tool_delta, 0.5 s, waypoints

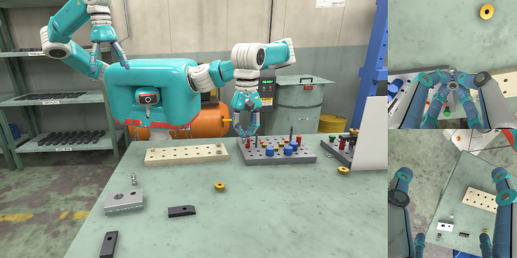R -291 73 808, 0 100 0, 93 0 -36, 126, tips 0 -73 123, 72 0 123, 0 72 123, -72 0 123. L 139 262 627, 0 100 0, -79 0 -62, 10, tips 0 12 123, 11 0 122, 0 -11 124, -12 0 123. Base. Camera 395, -1 36 93, 100 4 0

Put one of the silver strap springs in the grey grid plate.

R500500500500500500500 L522296483500500487490t500490494i487500493m500516491r515500492 B500500500
